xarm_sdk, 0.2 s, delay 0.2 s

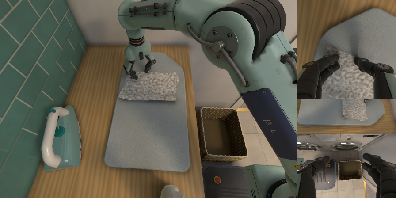R 427 228 159, 9 40 -91, 99 -11 5, 95, tips 0 -60 177, 15 58 179, -15 58 178. L 582 669 43, 0 1 -100, 46 -89 -1, 40, tips 0 32 176, 15 -29 177, -15 -31 177. Camera 97 571 604, 51 7 -86, 6 -100 -5
right.set_servo_cartesian([426.6, 227.7, 158.9, 176.6, -24.3, 85.1])
right.set_gripper_position(530)
right.move_thumb(0.0, -59.7, 176.7)
right.move_index(15.2, 57.6, 178.6)
right.move_middle(-15.2, 57.9, 178.4)
left.set_servo_cartesian([581.9, 669.2, 42.6, -179.2, -0.2, 27.1])
left.set_gripper_position(221)
left.move_thumb(0.0, 31.8, 175.5)
left.move_index(15.2, -29.3, 177.1)
left.move_middle(-15.2, -31.1, 177.4)

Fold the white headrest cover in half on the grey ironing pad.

right.set_servo_cartesian([427.0, 227.7, 158.6, 176.6, -24.2, 85.1])
right.set_gripper_position(534)
right.move_thumb(0.0, -60.0, 176.7)
right.move_index(15.2, 58.0, 178.5)
right.move_middle(-15.2, 58.3, 178.4)
left.set_servo_cartesian([583.0, 667.0, 39.0, -179.6, 0.1, 27.1])
left.set_gripper_position(377)
left.move_thumb(0.0, 47.9, 176.9)
left.move_index(15.2, -45.6, 178.5)
left.move_middle(-15.2, -46.7, 178.7)
